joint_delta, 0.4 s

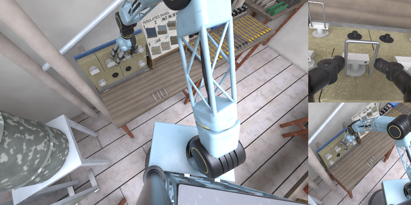R joints -31 37 10 96 -3 33 -93, 644 492 345, 14 20 -97, -70 71 5, 44, tips 0 -35 175, 30 96 176, 0 32 178, -30 95 176. Torso joints 637. Base. Camera 0 212 1015, 41 6 -91, 14 -99 0

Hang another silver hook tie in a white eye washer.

R507519507471506534493486t500509498i500500500m500486497r500500500 B500500500
